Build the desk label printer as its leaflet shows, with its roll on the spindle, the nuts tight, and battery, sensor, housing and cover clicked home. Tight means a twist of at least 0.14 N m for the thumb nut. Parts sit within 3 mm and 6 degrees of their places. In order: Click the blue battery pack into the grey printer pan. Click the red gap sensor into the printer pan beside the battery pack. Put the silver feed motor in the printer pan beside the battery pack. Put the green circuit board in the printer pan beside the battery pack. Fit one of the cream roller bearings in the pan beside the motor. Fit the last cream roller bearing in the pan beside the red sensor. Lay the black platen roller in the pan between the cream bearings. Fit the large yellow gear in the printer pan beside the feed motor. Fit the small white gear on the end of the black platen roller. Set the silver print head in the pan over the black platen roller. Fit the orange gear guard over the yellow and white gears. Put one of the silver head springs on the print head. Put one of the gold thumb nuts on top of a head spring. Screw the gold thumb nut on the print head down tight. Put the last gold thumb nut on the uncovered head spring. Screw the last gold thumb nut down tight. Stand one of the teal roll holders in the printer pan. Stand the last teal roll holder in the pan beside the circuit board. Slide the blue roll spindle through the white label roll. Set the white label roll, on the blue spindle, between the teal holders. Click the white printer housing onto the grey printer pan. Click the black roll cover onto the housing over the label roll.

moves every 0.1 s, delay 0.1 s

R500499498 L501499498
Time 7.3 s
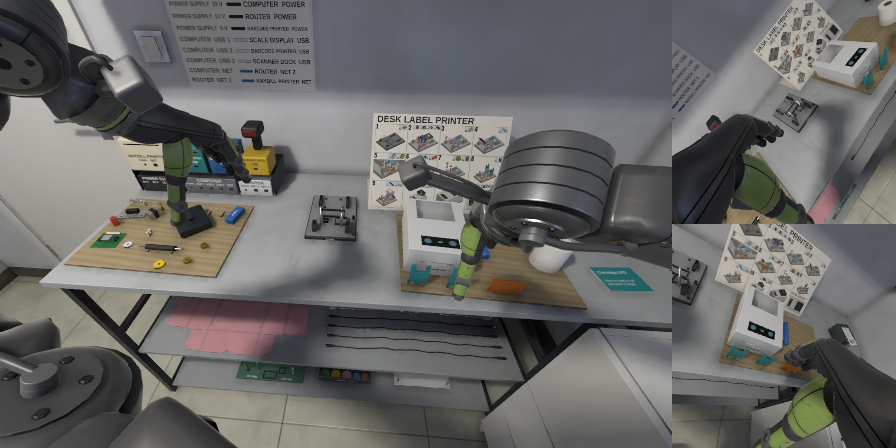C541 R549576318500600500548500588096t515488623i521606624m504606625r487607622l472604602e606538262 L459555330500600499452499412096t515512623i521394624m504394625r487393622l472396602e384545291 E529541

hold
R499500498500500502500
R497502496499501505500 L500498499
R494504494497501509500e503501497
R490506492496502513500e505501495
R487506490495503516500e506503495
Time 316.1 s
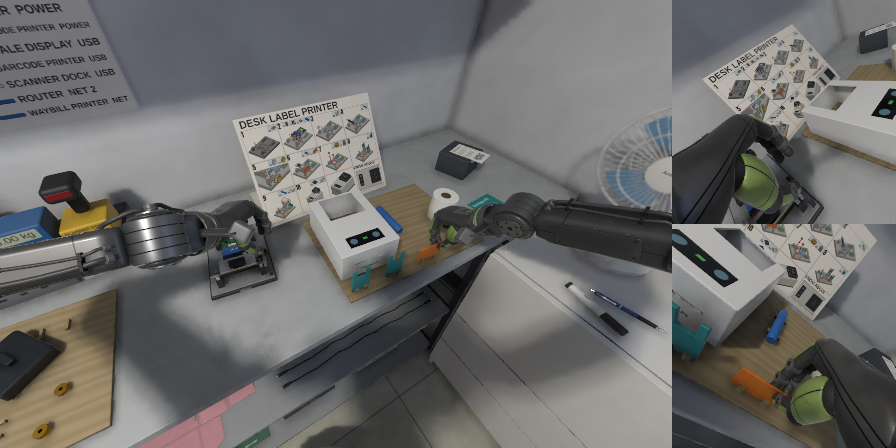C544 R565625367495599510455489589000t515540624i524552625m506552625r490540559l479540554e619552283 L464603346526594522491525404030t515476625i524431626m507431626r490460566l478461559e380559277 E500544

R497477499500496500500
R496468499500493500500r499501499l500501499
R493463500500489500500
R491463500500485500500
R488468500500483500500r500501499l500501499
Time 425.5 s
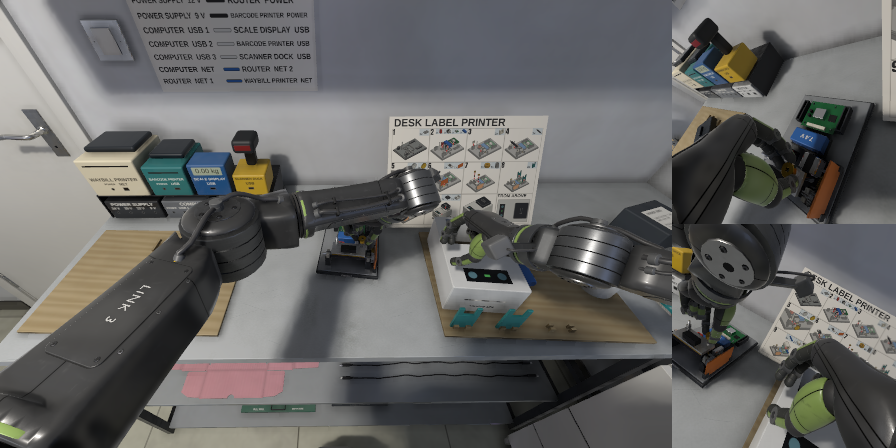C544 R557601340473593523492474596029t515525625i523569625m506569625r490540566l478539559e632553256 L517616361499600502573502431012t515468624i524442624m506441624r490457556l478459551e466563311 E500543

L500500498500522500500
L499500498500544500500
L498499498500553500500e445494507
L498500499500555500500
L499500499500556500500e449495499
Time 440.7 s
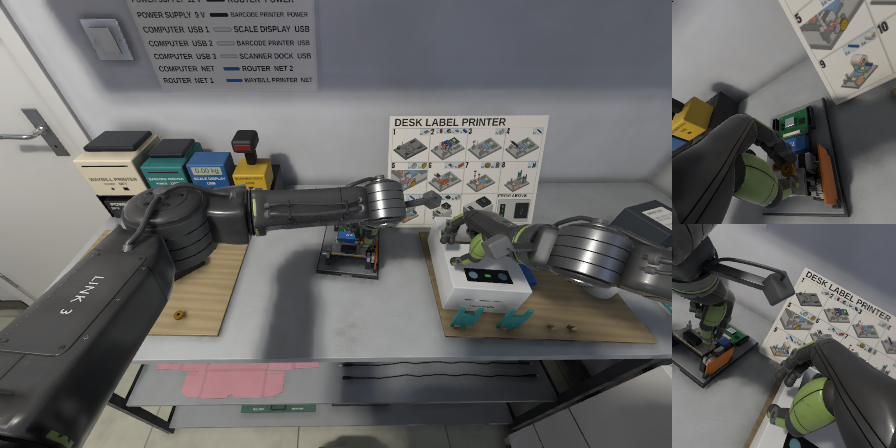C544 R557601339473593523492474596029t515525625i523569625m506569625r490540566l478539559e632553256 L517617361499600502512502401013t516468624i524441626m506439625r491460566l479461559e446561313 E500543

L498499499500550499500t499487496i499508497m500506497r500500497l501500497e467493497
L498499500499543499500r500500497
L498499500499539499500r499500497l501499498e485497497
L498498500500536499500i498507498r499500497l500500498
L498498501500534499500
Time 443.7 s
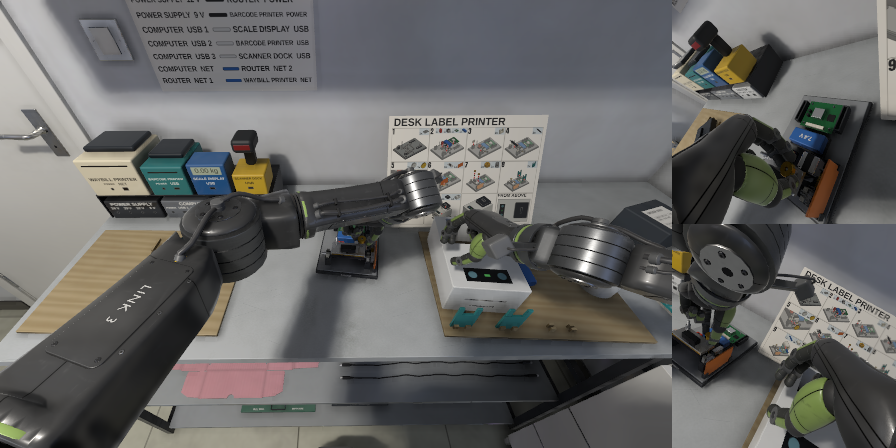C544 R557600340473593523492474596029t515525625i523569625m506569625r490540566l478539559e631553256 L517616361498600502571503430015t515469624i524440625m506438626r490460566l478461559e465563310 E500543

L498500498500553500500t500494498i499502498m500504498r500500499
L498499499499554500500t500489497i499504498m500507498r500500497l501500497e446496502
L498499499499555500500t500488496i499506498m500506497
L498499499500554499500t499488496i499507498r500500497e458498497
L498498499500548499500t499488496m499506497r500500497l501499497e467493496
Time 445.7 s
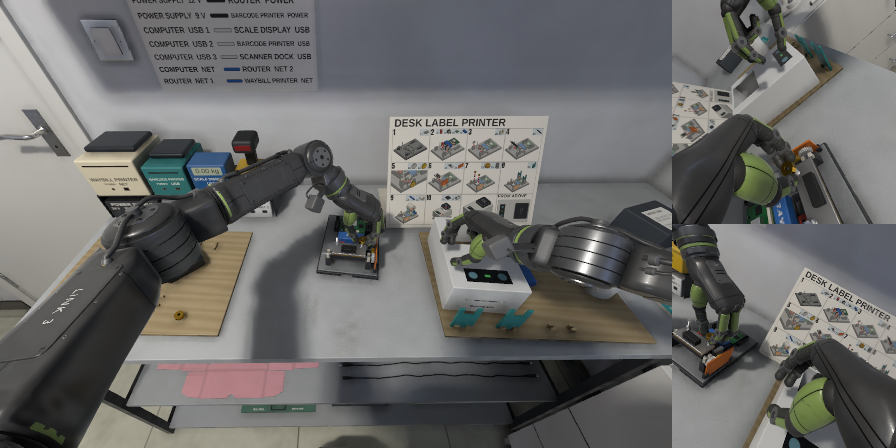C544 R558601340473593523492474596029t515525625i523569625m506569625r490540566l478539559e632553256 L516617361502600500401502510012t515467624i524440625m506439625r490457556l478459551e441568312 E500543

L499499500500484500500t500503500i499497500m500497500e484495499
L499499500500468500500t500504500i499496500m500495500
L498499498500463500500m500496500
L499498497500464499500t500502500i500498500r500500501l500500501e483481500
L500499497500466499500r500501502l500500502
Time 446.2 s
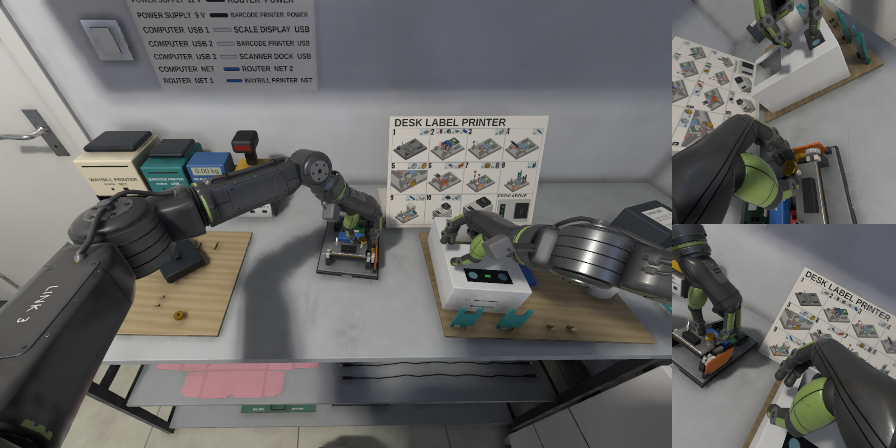C544 R558601339473593523492474596029t515525625i523569625m506569625r490540566l478539559e632553256 L516617361501600500404501473021t515472625i523436626m506435626r490459556l478459551e432564312 E500543

L500499497500466500500r500501506l500501503e498496500
L500500498499464500500i500499500r500500504l501502506e502514499
L500500499500461499500r500500503e509525499
L499499499500457500500r500500502l500500503e520522501
L499498500500450500500r500500502l500500502
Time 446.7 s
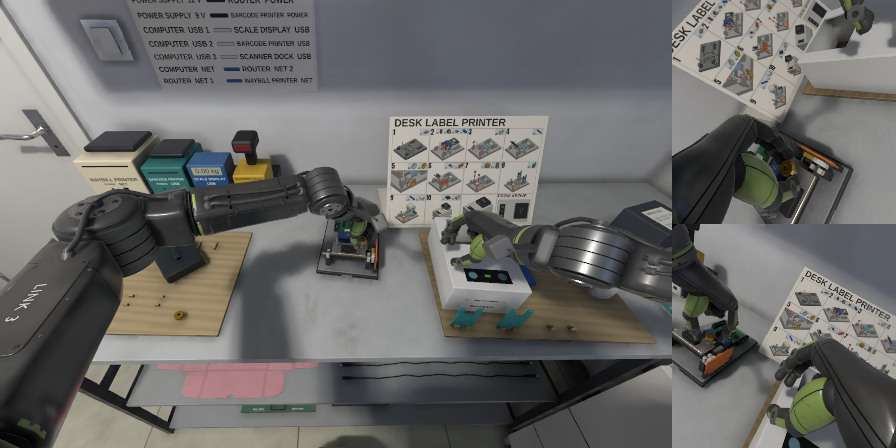C544 R558601340473593523492474596029t515525625i523569625m506569625r490540566l478539559e632553256 L517618360501600501442502419023t515472625i523435626m506434626r490460562l479461557e430565311 E500543

L500499500500446500500r500500502
L501499499500445501500r500500502e553498503
L500499499499445501500r500500502l500500501
L499499499499445501500r500500502e559498494
L499500497499453501500t500494500i500505500m500506500e553491492
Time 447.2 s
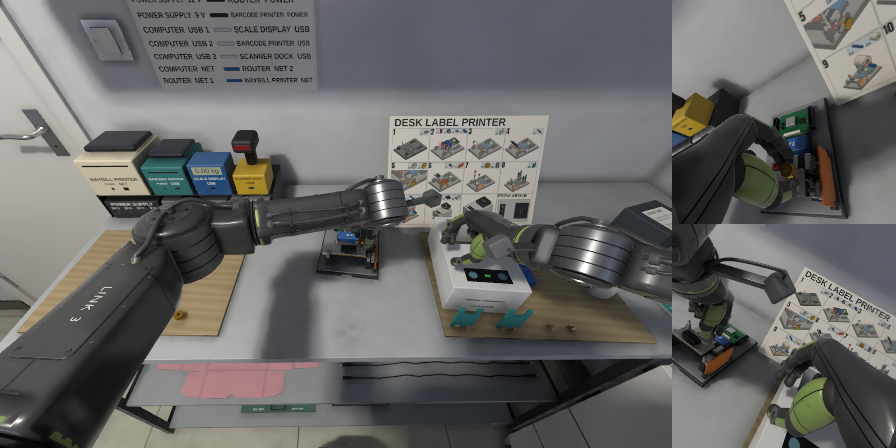C544 R558601340473593523492474596029t515525625i523569625m506569625r490540566l478539559e632553256 L517617361500600503536502407023t515472625i523434626m506434626r490460565l479461559e453567312 E500543

L499499497500473501500
L498498498500499501500t500494500i500506500m500506500
L498499498499528500500t500499500i500506500m500501499
L498499499500547500500t500497499i500502499m500503498e453494509
L498499498500553500500t500492498i500502499m500505498r500500499l501500499
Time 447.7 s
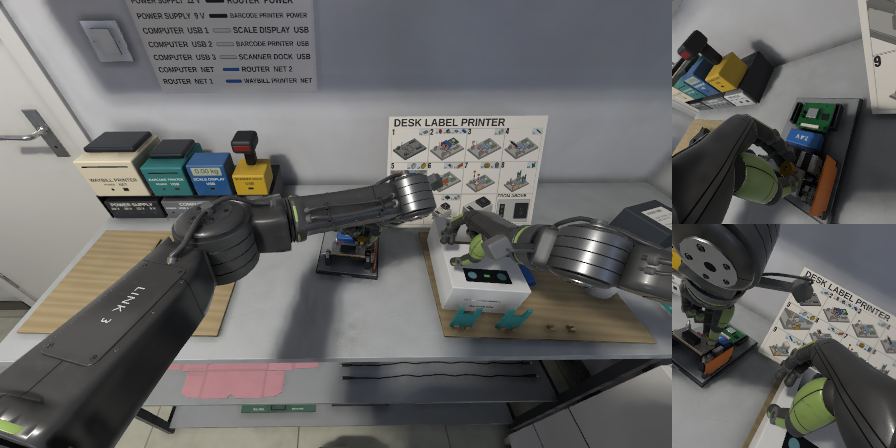C544 R557601340473593523492474596029t515525625i523569625m506569625r490540566l478539559e631553256 L517617361498600502565503424014t515468625i523439626m506438627r490460566l478460559e460565311 E500543

L498499498500555500500t499486496i499503498m500507498r500500497l501500497
L498499499500555500500t499485495i499505498e452497498
L497499499500552499500m499507497r500500497
L497499500500547499500r500500497l500500498e470494496
L498499500500542499500t498488496l500500498
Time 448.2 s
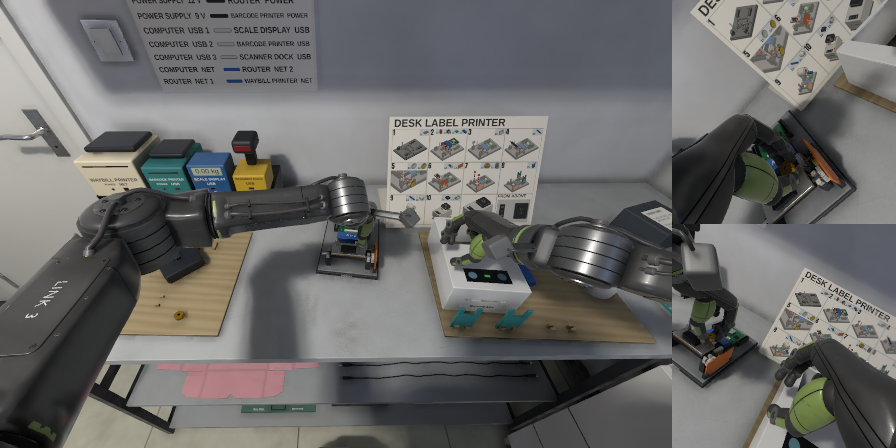C544 R558601340473593523492474596029t515525625i523569625m506569625r490540566l478539559e632553256 L517618360500600502461502408011t517466624i523441625m506439626r490460563l479460557e434563312 E500543

L498498501500538500500t497488496m500508497r500500497l500500498
L498498501500536499500r500500497l500499498
L498498502500535499500
L498499502500536499500r500499498l500499498
L498498502500538499500
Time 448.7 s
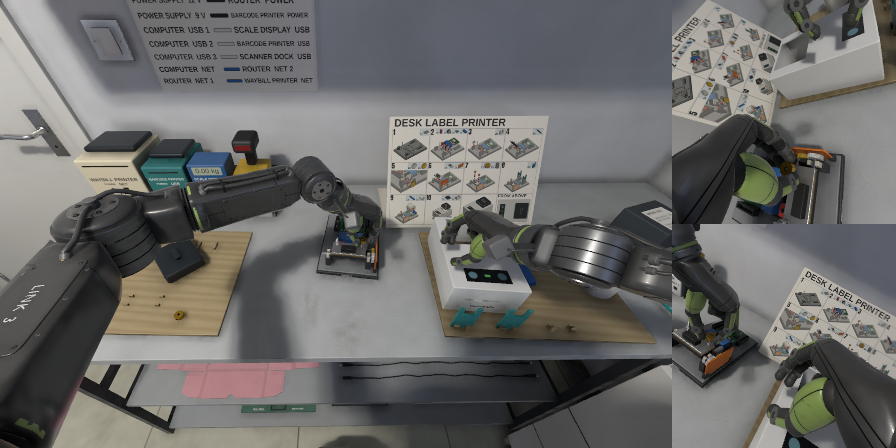C544 R558601340473593523492474596029t515525625i523569625m506569625r490540566l478539559e632553256 L517617360501600501410501457011t517466624i523441625m506439626r491460559l479460553e430564311 E500543

L499498502500539499500m500507497
L499499501500529499500t498494499i500502500m500503499
L500498501500514499500t500501500i499500500m500499500r500501501l500500501
L500498501500494500500t500502500i500498500m500497500e497494501
L499499500500475500500t499504500i500496500m500495500
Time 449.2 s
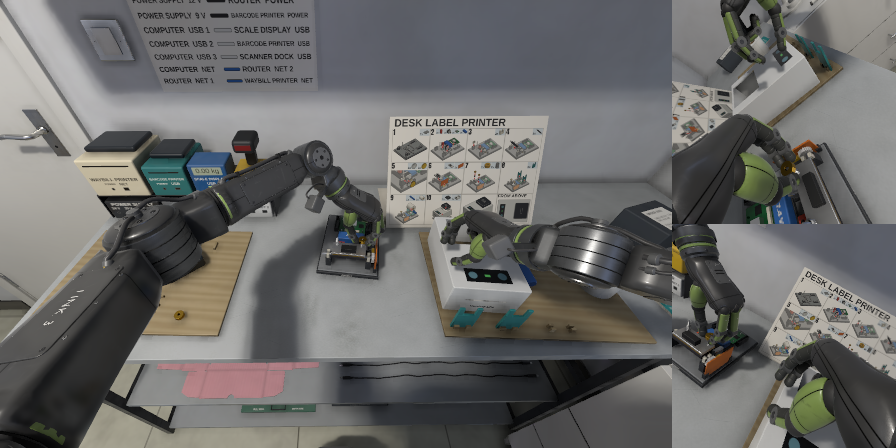C544 R558601340473593523492474596029t515525625i523569625m506569625r490540566l478539559e632553256 L517617361502600500401502511013t518468625i524440625m506439626r491459558l478459552e441568312 E500543

L498499499500464500500i500496500e470486498
L499499498500463500500
L500498498500466499500
L500499497500467499500t499501500r500500502l500500502e494488500
L500499497499465500500i500499500r500501503l500500503e501504500
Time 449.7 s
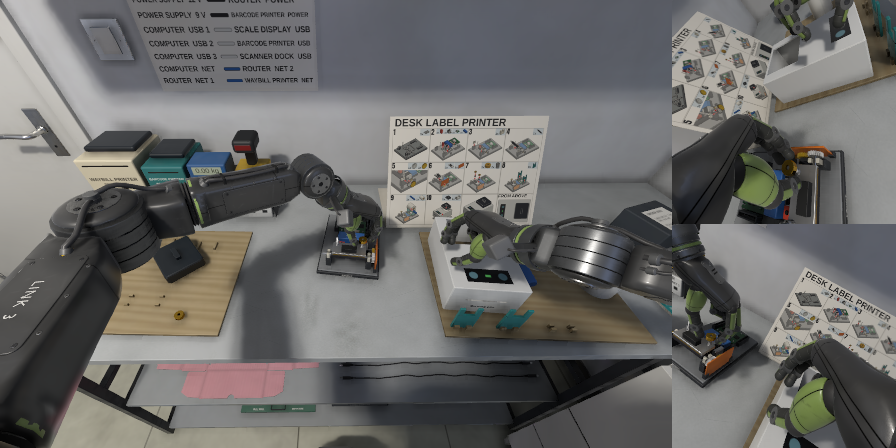C544 R558601339473593523492474596029t515525625i523569625m506569625r490540566l478539559e632553256 L517617361502600501411502455022t517471625i523435625m506434626r491460559l478459553e430560312 E500543

L500499498499462500500t499501500r499499505l501502505e506520499
L500499500500459500500r499499504l501502503e513525499
L499499500500454500500t499500500r500499503l501501503
L500499499500448500500r500500502l500500502
L500499499500445501500r500500502
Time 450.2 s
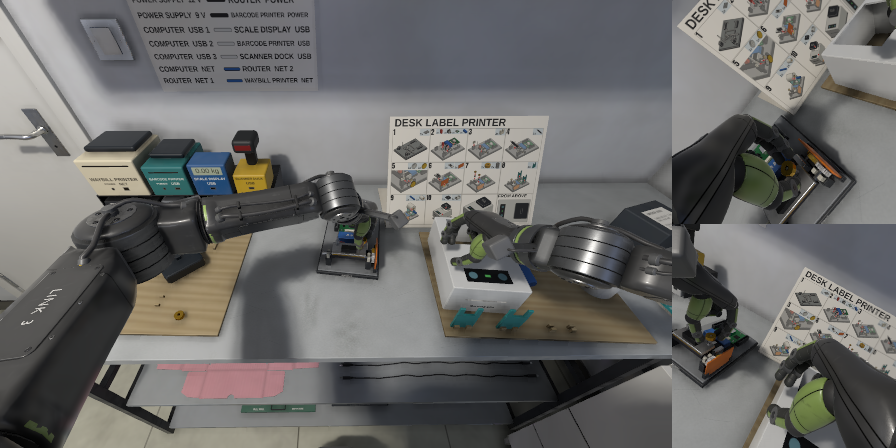C544 R558601340473593523492474596029t515525625i523569625m506569625r490540566l478539559e632553256 L517617360501600501465502406023t516472625i523434625m506434626r490460564l479461558e435567312 E500543

L500499499500445501500e554498501
L500499499500445501500
L499499499499446501500t500495499i500503500m500505499e561492493
L499500497499462501500t500493499i500505500m500506499
Lt500494500m500506500
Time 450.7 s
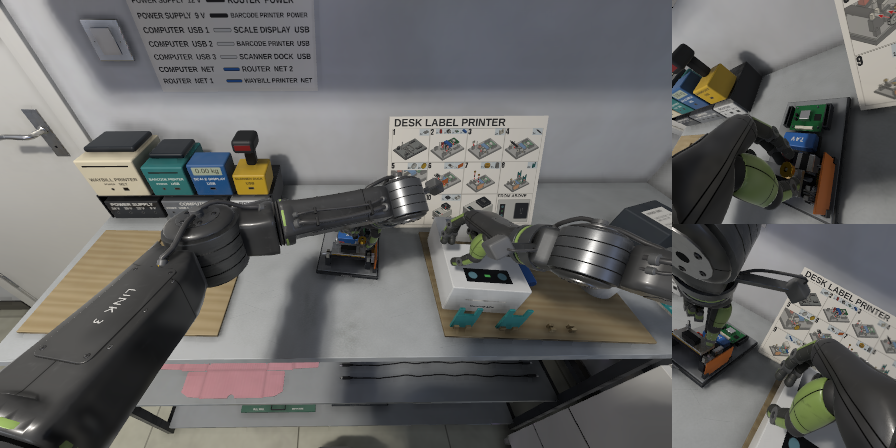C544 R558601340473593523492474596029t515525625i523569625m506569625r490540566l478539559e632553256 L517617361499600502562502422021t515471625i523435625m506435626r490460566l479461560e462566311 E500543

L498499498499514500500t500499500i500505500m500500499e488496504
L498499499500539500500t500502500i500505500m500499500
L497500498500552500500t500496499i500502500m500503499
L497499498500555500500t500490497i500502498m500506498r500500498l500500498e446495504
L498499498500555500500t500485495i499504497m500508497r500500497l501500497
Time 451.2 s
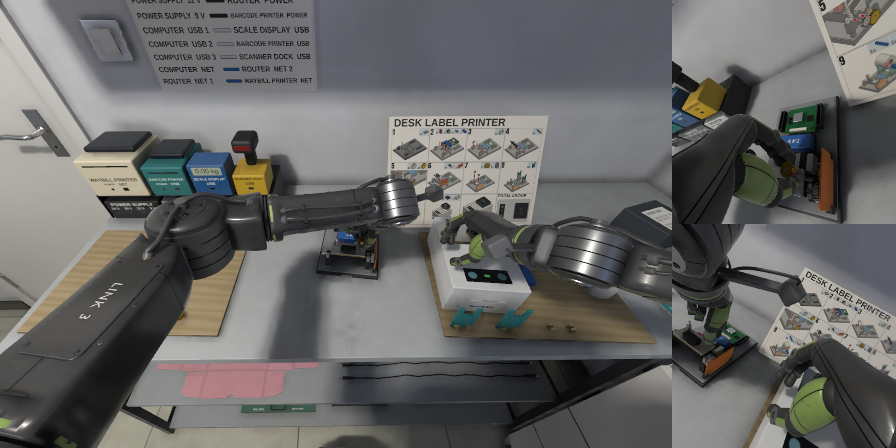C544 R557601340473593523492474596029t515525625i523569625m506569625r490540566l478539559e631553256 L517617361499600502541503409015t516469625i524441626m506437625r490460566l479461560e451564313 E500543

L498499499500555500500t500486496i499506498
L499498500500550499500t499488496r500500497l501499497e466496496
L499498500500543499500r500500497e478492497
L499498500500540499500i499506498l500500498
L499498500500538499500r500500497l500500498
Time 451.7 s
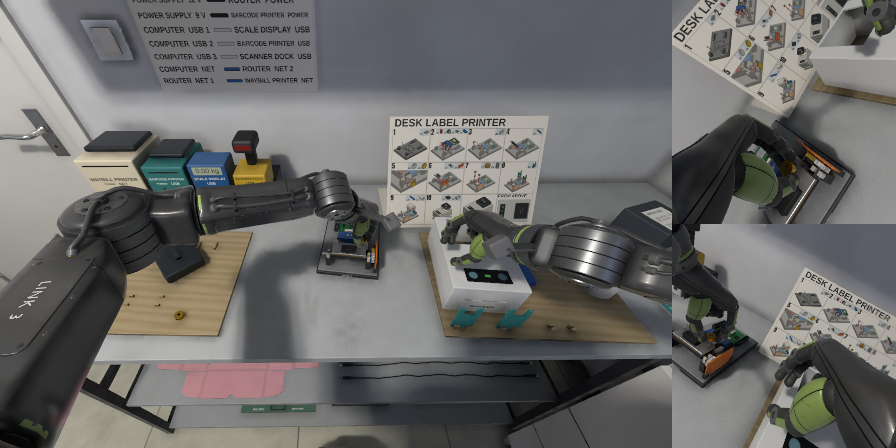C544 R558601340473593523492474596029t515525625i523569625m506569625r490540566l478539559e632553256 L517618360500600501440501420012t516466624i524440625m507439625r490460562l479460556e431561312 E500543

L499498500500536499500
L499498501500535499500r500499497l500499498
L499498501500536499500
L499498501500538499500l500499498
L499498500500536499500r500499498
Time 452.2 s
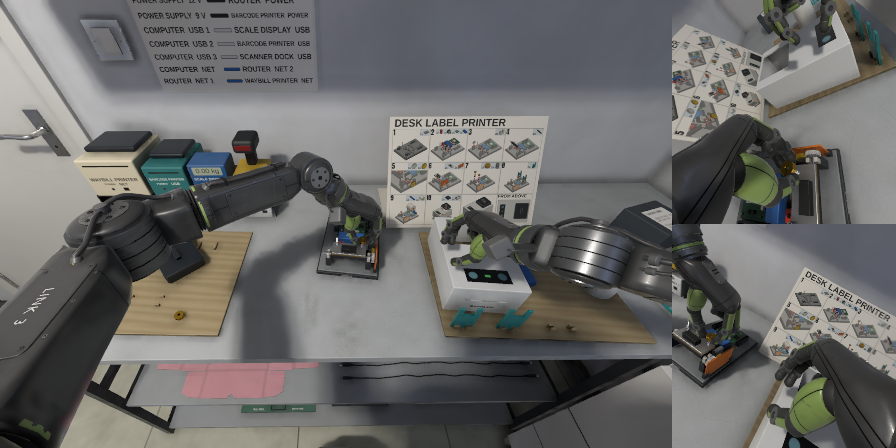C544 R558601340473593523492474596029t515525625i523569625m506569625r490540566l478539559e632553256 L517618361501600500405501470012t516467624i524440625m507440625r490460558l479459553e433566312 E500543

L499498500501522499500
hold
L499498499t498488496m499505498r499498499l500499499
hold
hold
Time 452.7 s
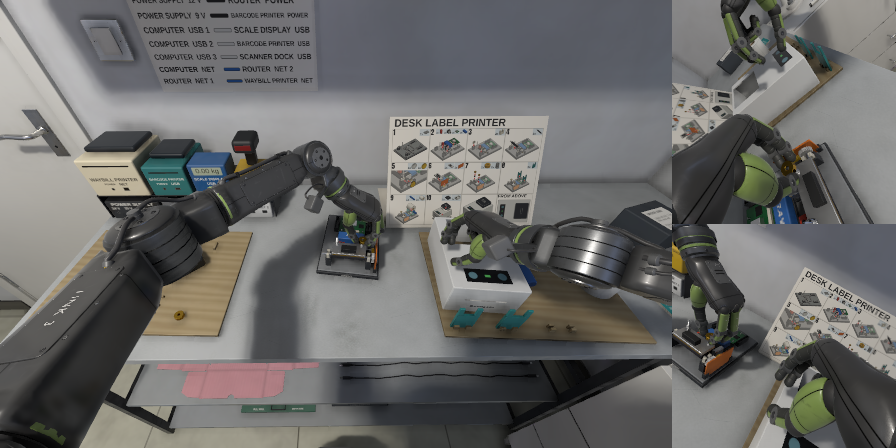C544 R558601340473593523492474596029t515525625i523569625m506569625r490540566l478539559e632553256 L517617361503600500401503511012t517467624i524440625m506440625r490458556l478458551e441569312 E500543

L500498500500501500500t499493498i499503499m500503499
L500498500500499500500t500498500i500501500m500501500r500501500
L499498500500485501500t500501500i500499500m500499500e486493500
L499499499500469501500t500503500i500497500m500496500
L499499498500463500500i500496500e473484499
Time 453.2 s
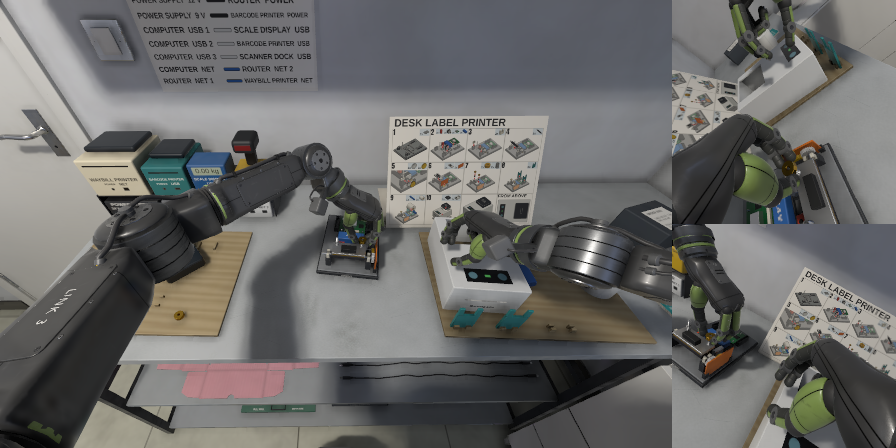C544 R558601339473593523492474596029t515525625i523569625m506569625r490540566l478539559e632553256 L516617361502600500400502495015t517469624i524439626m506439625r490458556l478458551e438567312 E500543

L499499498500464500500t500502500
L499499498500466500500
L500499497500466499500t499501500i500499500m500499500r500502502l501502503e496493500
L500499497499464499500m500499500r500501506l500501503e500510499
L499499498499461500500i499499500m500499500r500501505l500501503e509525499
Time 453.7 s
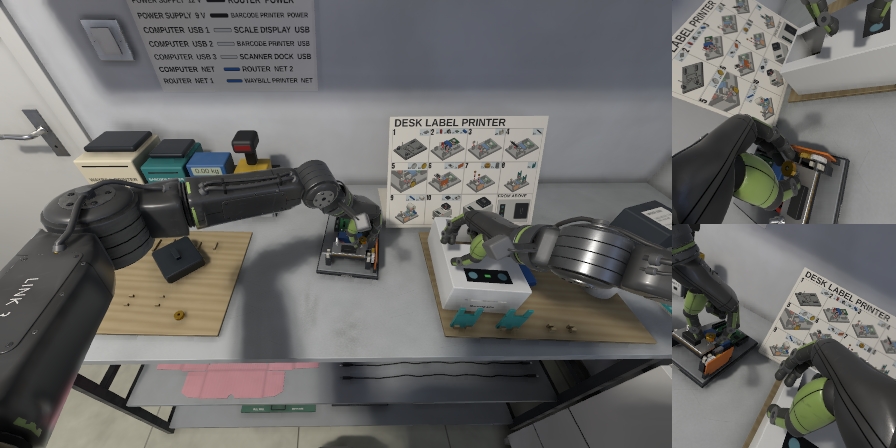C544 R558601340473593523492474596029t515525625i523569625m506569625r490540566l478539559e632553256 L517618360502600501425502434021t516471624i524435626m506436625r490459557l478459552e429559312 E500543

L499499500500457500500t499501500l501503504e518525500
L500499500501451500500r500499504l501502505
L501499499500447501500m500499500
L501499499500445501500l500499503e552498503
L500499499500445501500r500500502
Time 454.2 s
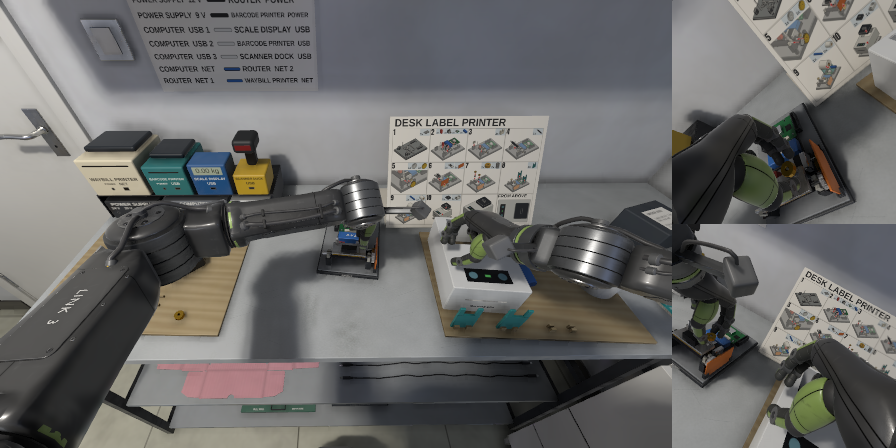C544 R558601340473593523492474596029t515525625i523569625m506569625r490540566l478539559e632553256 L517617361501600502503502400022t515472624i523434626m506434625r490459564l479461558e441568312 E500543

L499499499500445501500e559496495
L499500498499451501500t500495500i500505500m500504500r500501502e555491492
L499498498499471501500r500501501
L498498498500496501500i500506500m500504500
L498499498500525500500t500496500i500506500m500505500e474496506
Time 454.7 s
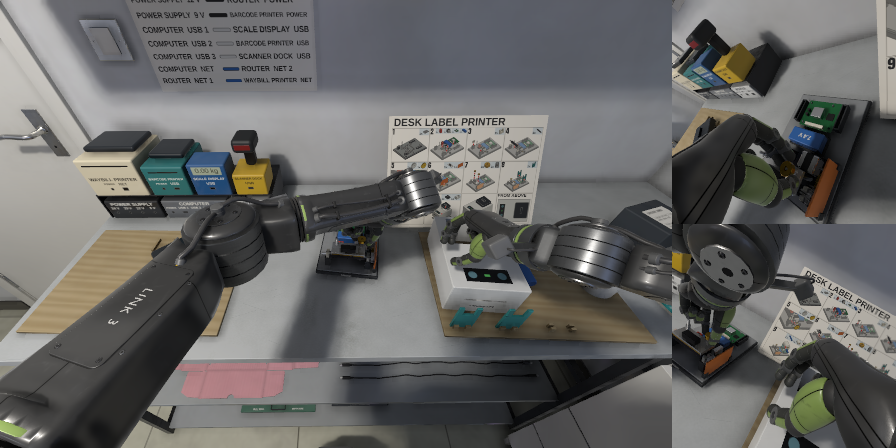C544 R557601340473593523492474596029t515525625i523569625m506569625r490540566l478539559e631553256 L517617361498600502572503430016t515468624i523438626m506437625r490460566l478461559e466565310 E500543

L497499499500546500500t499500500i500504500m501500500
L497499498500554500500t500496499i500502499m500501499r500500499
L498499498500555500500t500490497i499503498m500502499r500500497l501500498e448496502
L499499499499555500500t500486495i499506497m500505498
L498499499500553499500t500487496r500500497l501500497e461497497
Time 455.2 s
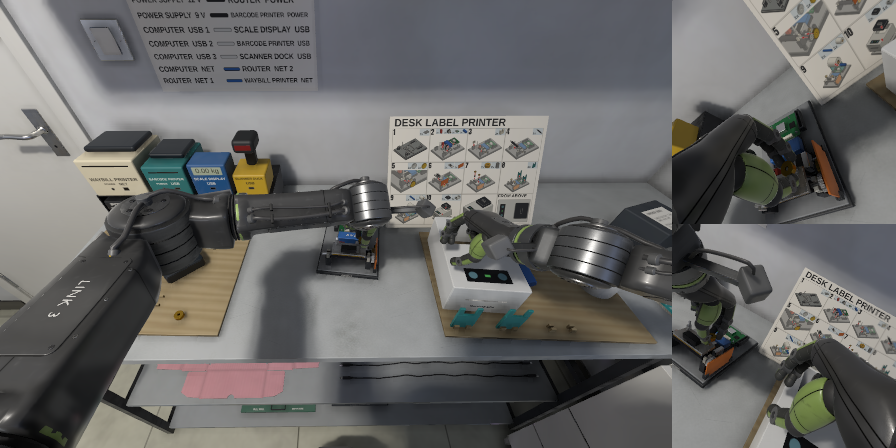C544 R557601340473593523492474596029t515525625i523569625m506569625r490540566l478539559e632553256 L517617360499600502491502400013t516467624i524440626m506439625r490460564l479460558e443563313 E500543

L498499499500547499500i499507498m500506498r500500497e470495496
L498498500500542499500l500500498e481494497
L499498500500539499500i498508498r500500497l500500498
L499498500500536499500l500500498
L499498501500535499500
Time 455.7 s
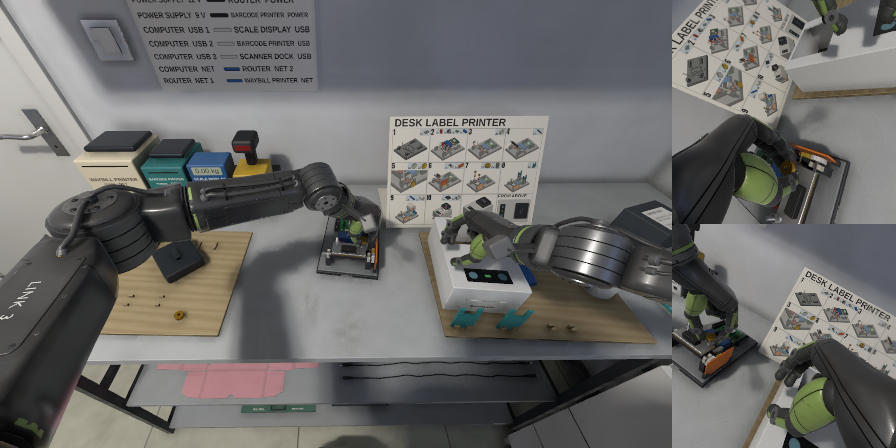C544 R558601339473593523492474596029t515525625i523569625m506569625r490540566l478539559e632553256 L517618360501600501420501439011t516466624i524440626m506439625r490460560l479460555e429561311 E500543

L499499501500536499500r500499497l500499498
L499499501500537499500
L499498501500538500500
L499498500500531500500t499494498i499503499m500502499r500501500
L499499500500516499500t499500500i500501500m500499500r500501501l500501501
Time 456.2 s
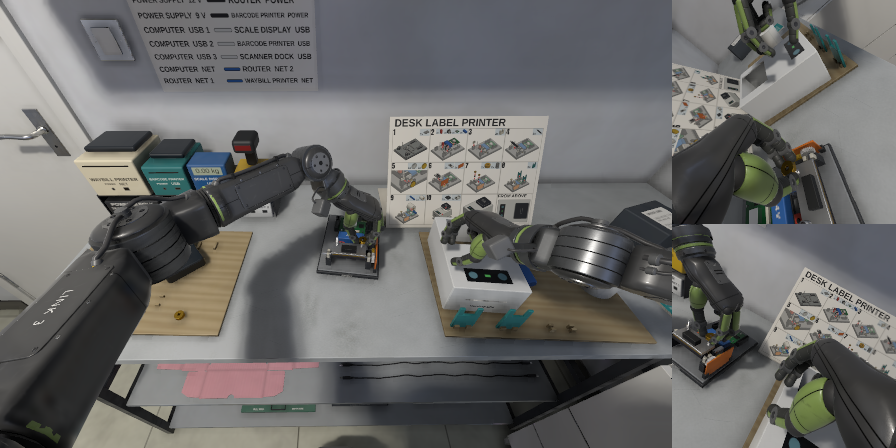C544 R558601340473593523492474596029t515525625i523569625m506569625r490540566l478539559e632553256 L517617361502600500400502503012t517467624i524440626m506440625r490459557l478459553e437568312 E500543

L499498500500496500500t499502500i500498500m500498500e498495501
L499498500500476501500t499504500i500496500m500496500r500500501e478490499
L498499499500465500500i500496500m500495500
L499499498500463499500m500497500
L500499498500465500500i500497500e486479499
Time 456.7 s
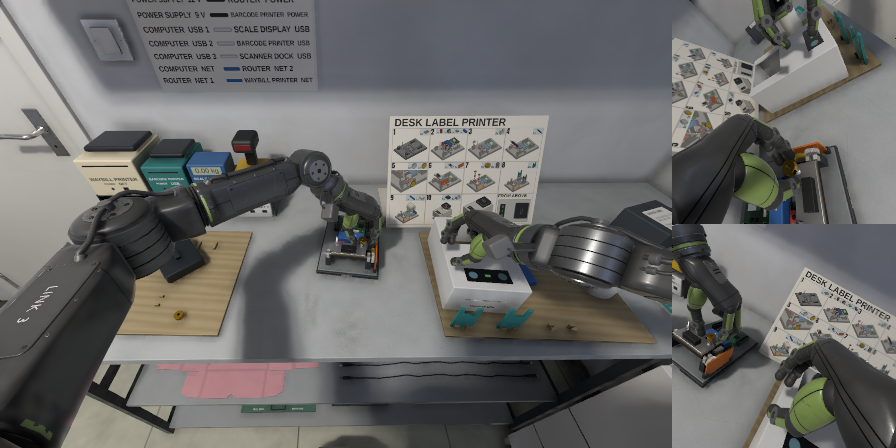C544 R558601339473593523492474596029t515525625i523569625m506569625r490540566l478539559e632553256 L516617361502600500402502480020t516471624i524436626m506436625r490460559l478460553e433565312 E500543

L500499497500467500500r500500502l501500502e494485500
L500499497499466500500t499500500l501501503e498502499
L500500498499462499500r500499504e504517499
L500499500500460499500i500500499r500500504l500501502e514525500
L499498500500455500500t499500500r500500504l500500502
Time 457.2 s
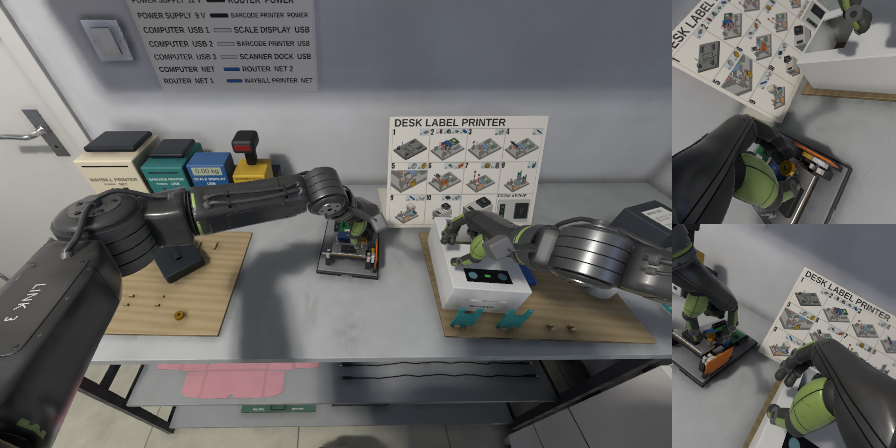C544 R558601340473593523492474596029t515525625i523569625m506569625r490540566l478539559e632553256 L517618360502600501441502419023t516472624i524434626m506434625r490460562l479461556e430563311 E500543

L499499499500448501500
L500499499500445501500r500500502l500500502
L501499499500445501500e553498501
L500499499500445501500l500500501
L499499499499445501500t500498500i500501500m500502500e561494493
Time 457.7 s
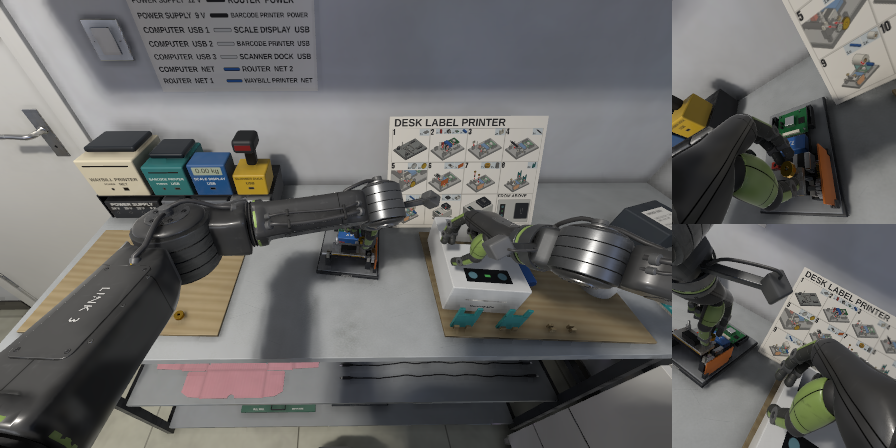C544 R558601340473593523492474596029t515525625i523569625m506569625r490540566l478539559e632553256 L517617361500600503534502406023t515472624i524434625m506434625r491460566l479462559e449567312 E500543

L499500497499461501500t500495500i500504500m500504500
L499498498500483501500m500504500e523493496
L498499499500511501500t500495500i500504500m500504500
L498498499500538500500t500501500i500504500m500499500
L497499498500551500500t500501500i500504500m500499500
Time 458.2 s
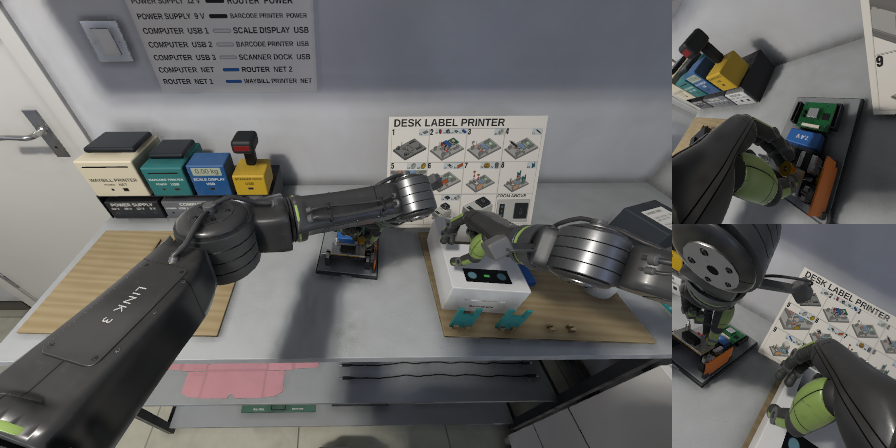C544 R557601340473593523492474596029t515525625i523569625m506569625r490540566l478539559e631553256 L517618361498600502559503419015t515468625i524438625m506438625r491460566l479461559e463565311 E500543

L497499498500554500500i500504501e446495504
L498499499500555500500t500497499i499500500m500501500
L499499499500555499500t500492498i499502499m500503499r500500499e454496497
L499499498500551499500t501488496i499505497m500505498r500500497l501499498
L498498499500544499500t501487496i499507497m500506497e477494497
